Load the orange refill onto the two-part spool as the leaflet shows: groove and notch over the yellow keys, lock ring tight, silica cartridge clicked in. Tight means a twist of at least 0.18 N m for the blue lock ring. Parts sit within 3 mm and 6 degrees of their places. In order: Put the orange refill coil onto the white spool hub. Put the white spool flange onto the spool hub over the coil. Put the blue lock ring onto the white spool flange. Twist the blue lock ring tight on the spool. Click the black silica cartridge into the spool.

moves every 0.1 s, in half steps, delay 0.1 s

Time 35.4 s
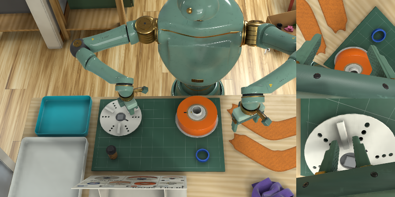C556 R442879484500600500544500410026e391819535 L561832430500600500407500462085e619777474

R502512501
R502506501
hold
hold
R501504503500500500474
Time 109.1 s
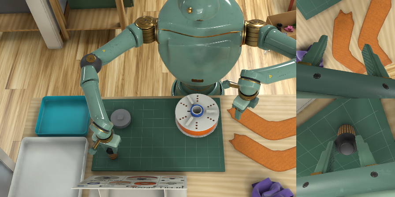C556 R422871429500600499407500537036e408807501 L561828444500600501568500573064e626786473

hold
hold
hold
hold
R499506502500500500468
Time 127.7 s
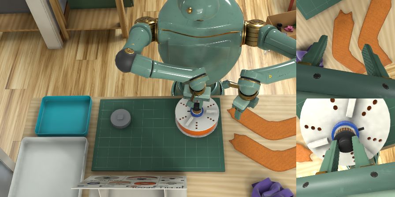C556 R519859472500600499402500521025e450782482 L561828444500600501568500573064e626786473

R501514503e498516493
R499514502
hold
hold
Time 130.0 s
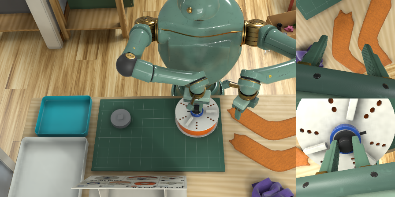C556 R519865472500600499402500521025e450786481 L561828444500600501568500573064e626786473

R498506499
R498508499
hold
hold
R498510499
R497512501
hold
hold
R497514501
R497518501
hold
R497520501
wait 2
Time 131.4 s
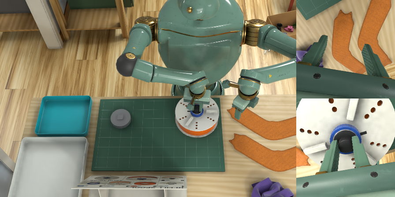C556 R519865472500600499402501521025e450786480 L561828444500600501568500573064e626786473

R497522501
R497524501
R497526501
R497528501
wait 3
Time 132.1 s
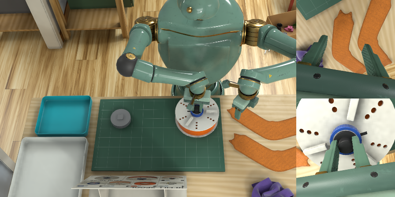C556 R519866472500600499402501520024e451787480 L561828444500600501568500573064e626786473

R497520501
R497514501
R497508503
R497502503
R497498503
R499496502
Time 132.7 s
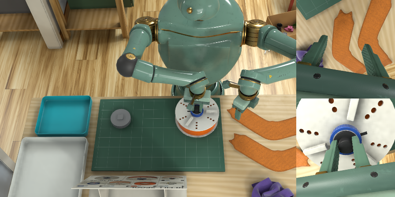C556 R519866472500600499402501521024e450786480 L561828444500600501568500573064e626786473

R499494502
hold
R499492502
hold
R499494502
hold
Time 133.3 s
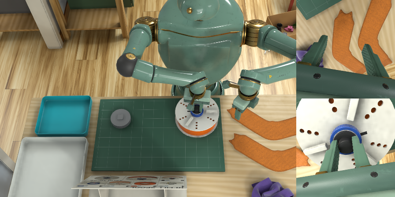C556 R519866472500600499402500521024e451786481 L561828444500600501568500573064e626786473

R499496502502500501514
R499496502502500501508
R497498501
R498502499
R498504499
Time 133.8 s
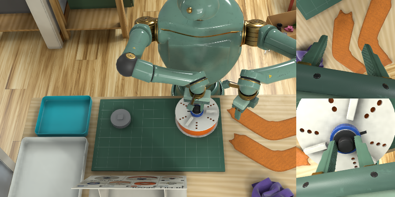C556 R519865472500600500402500521032e450786481 L561828444500600501568500573064e626786473

R497504501
R497506501
R499506502
hold
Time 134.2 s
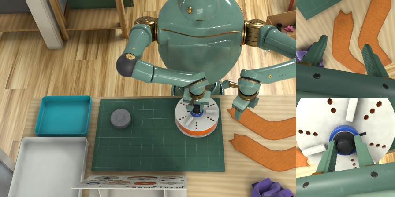C556 R519866472500600500402500521033e450787480 L561828444500600501568500573064e626786473

hold
R502506501500500500503
R503506503500500500467
hold
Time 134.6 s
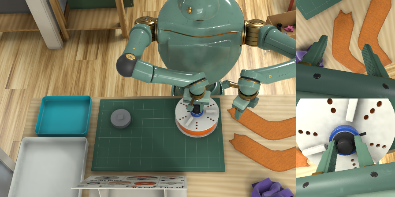C556 R519866472500600500402500521035e451787480 L561828444500600501568500573064e626786473

R499504502
R499504502500500500500
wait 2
R499506502
R499508502
R499512502
R499516502
R499522502
R500526500
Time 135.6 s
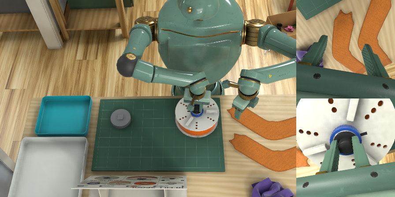C556 R519866472500600500402500521024e451787480 L561828444500600501568500573064e626786473

R500530500
R500532500
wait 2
R499534502
R499538502
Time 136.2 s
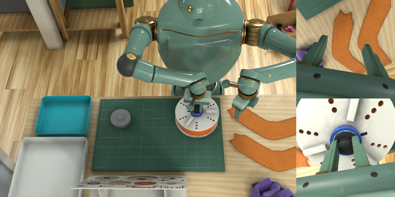C556 R519866472500600500402500521024e451787480 L561828444500600501568500573064e626786473

R499540502
R500542500
R501502498
L501502496
R501502498
hold
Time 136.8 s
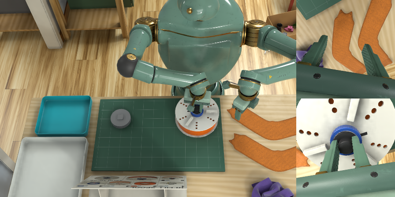C556 R519866472500600501402499521024e451787480 L561828444500600501568500573064e626786473

hold
R501500498
R501498498
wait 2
R501496498
R503496499
hold
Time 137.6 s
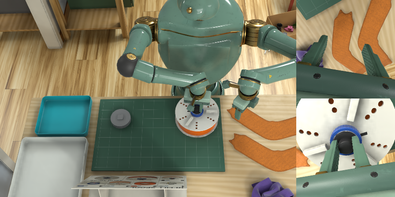C556 R519866472500600500402500521024e451787480 L561828444500600501568500573064e626786473

hold
R501494498
hold
hold
R500494500
R500492500
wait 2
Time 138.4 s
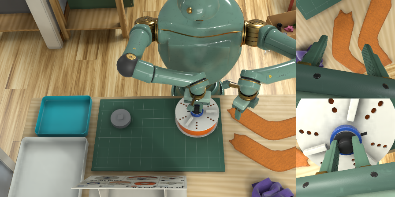C556 R519866472500600500402500521024e451786480 L561828444500600501568500573064e626786473

hold
R500500500
R499506502
R499512502
R500516500
R500520500
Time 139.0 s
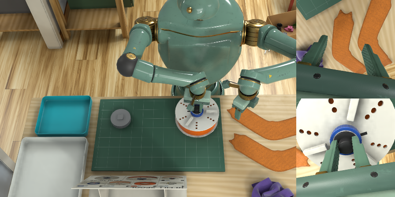C556 R519866472500600500402500521024e451786480 L561828444500600501568500573064e626786473

R501524498
hold
hold
hold
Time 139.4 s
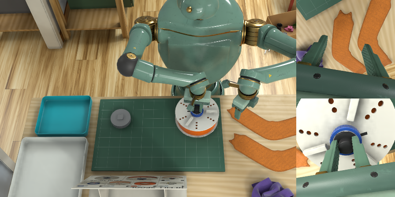C556 R519866472500600500402500521024e451787480 L561828444500600501568500573064e626786473

R500520500
R500516500
R500512500
R500508500500500500521
hold
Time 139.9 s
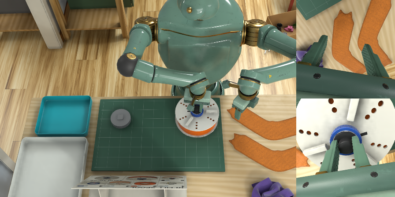C556 R519866472500600500402500521025e451786480 L561828444500600501568500573064e626786473

R499506502
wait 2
R499504502
R499502502
R499496502
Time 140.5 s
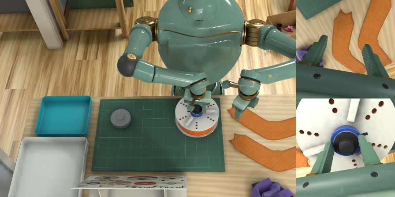C556 R519866472500600500402500521045e451786480 L561828444500600501568500573064e626786473

R499486502
R499474502
R499466504
R499466502
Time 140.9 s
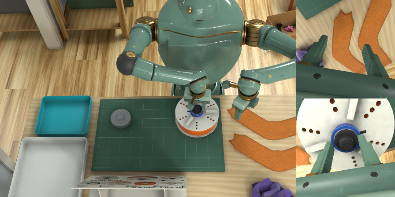C556 R519861472500600500402500521045e451783482 L561828444500600501568500573064e626786473

R500470500
R500482500
hold
hold
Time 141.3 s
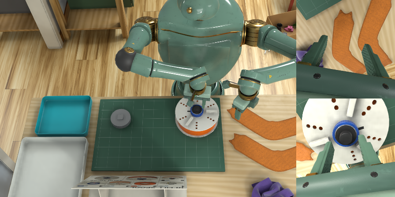C556 R519857472500600500402500521045e450781483 L561828444500600501568500573064e626786473

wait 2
R496488501
R490474499
R484464497
R479460495500502500500
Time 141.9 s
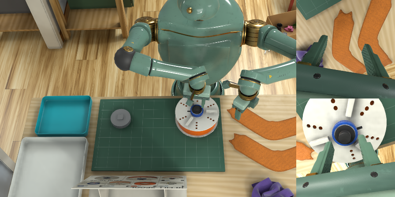C556 R518854472500600500402500521045e448778485 L561828444500600501568500573064e626786473

R467464493500506500500
R456468491500506500500
R445470493500506500500
R439472493500508500500
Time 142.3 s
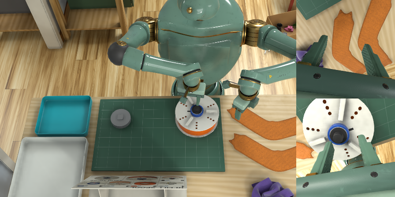C556 R511847470500600500403500524045e442776488 L561828444500600501568500573064e626786473

R429474490500508500500
R421478485499506502500
R412484486501506503500e434514536
R409488487501508503500
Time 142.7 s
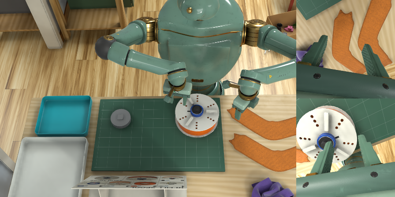C556 R494841467500600499404501529045e426776498 L561828444500600501568500573064e626786473

R417492488
R431492491500504500500
R450496493500504500500
R463498496
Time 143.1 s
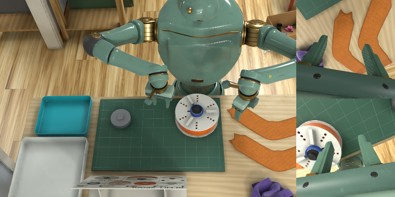C556 R477839465501600500406501533045e415779505 L561828444500600501568500573064e626786473

R480500497499502502500
hold
hold
hold
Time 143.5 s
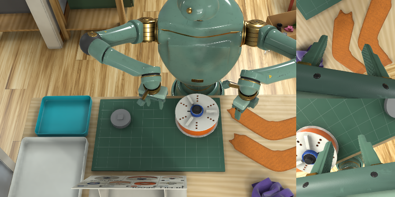C556 R474839464500600499406500534045e414779506 L561828444500600501568500573064e626786473

hold
hold
hold
hold
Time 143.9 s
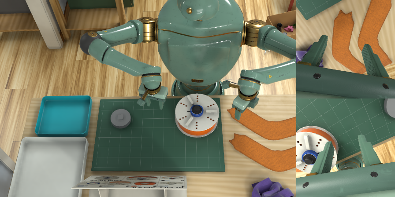C556 R474840464500600499406500534045e414779506 L561828444500600501568500573064e626786473

hold
hold
hold
hold
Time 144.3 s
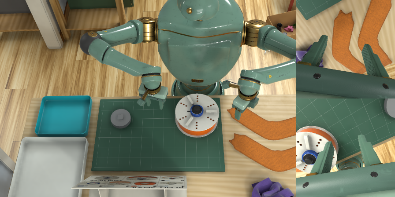C556 R474840464500600499406500534045e414779506 L561828444500600501568500573064e626786473

done
